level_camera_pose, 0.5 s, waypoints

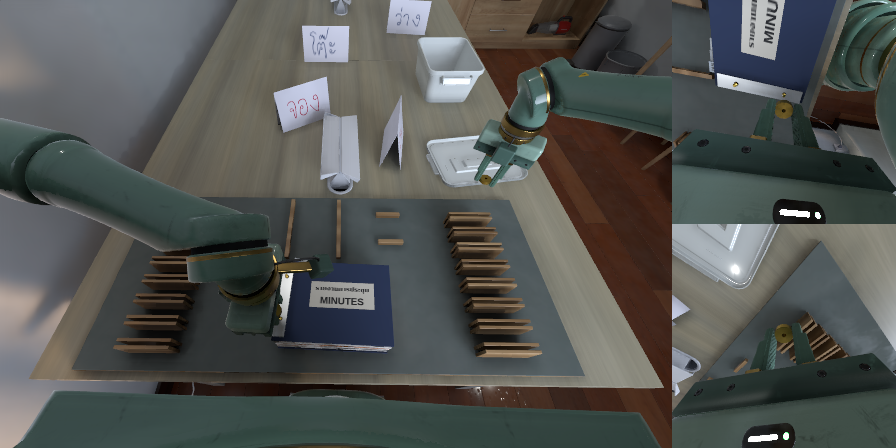R 343 463 437, 0 100 0, 83 0 -56, 23. L -100 445 133, 1 100 1, -6 1 -100, 24. Base. Head 2 56. Camera 1342, 0 83 56, 100 0 0
R586616359500600500583500444023 L475611283501600501494501400024 B500500500 E500500

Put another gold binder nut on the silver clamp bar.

R586616359500600500583500444000 L475619284501600501494501400000
